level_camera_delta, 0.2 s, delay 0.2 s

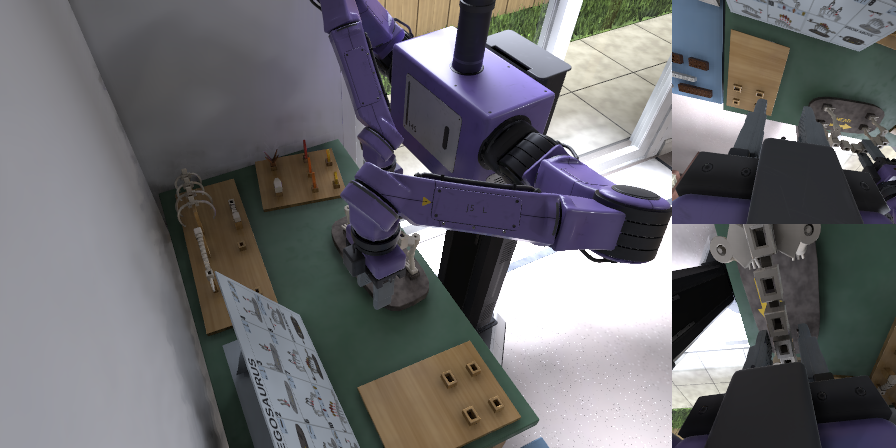R 65 850 821, 1 100 0, -88 0 -48, 34. L 34 672 471, 0 100 0, -46 0 89, 40. Base. Camera 1822, -3 74 68, 100 4 0

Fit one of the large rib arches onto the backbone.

R500482500 L500500500 B500500500
